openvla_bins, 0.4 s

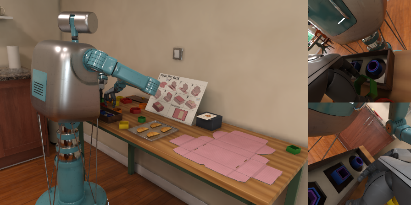R -300 17 1669, -7 95 31, -86 -21 47, 32, tips 15 15 124, 15 79 126, 7 43 74. L -389 -27 1783, -5 96 28, -5 -28 96, 28, tips 15 -16 124, 15 -74 125, 6 -45 63. Base. Camera 562, 4 -96 -28

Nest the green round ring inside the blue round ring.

197 140 101 127 120 123 84 128 128 128 128 128 128 128 128 128 164 148 63 127 160 136 34 128 128 128 128 128 128 128 128 128 128 128 128
